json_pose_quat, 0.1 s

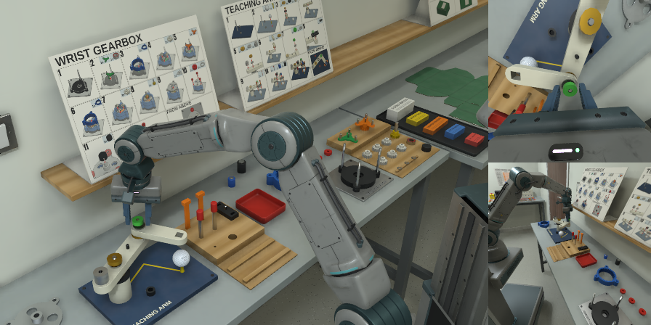R 460 -451 161, 6 -11 -99, 98 -20 8, 37. Base. Camera 473 632 989, -21 -82 -54, -97 25 0
{"arm": {"position": [0.460, -0.451, 0.161], "rotation": [0.062, 0.774, 0.630, -0.010], "gripper": 0.037}, "base": [0.000, 0.000, 0.000]}

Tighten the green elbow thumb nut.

{"arm": {"position": [0.460, -0.450, 0.161], "rotation": [0.061, 0.775, 0.629, -0.010]}}
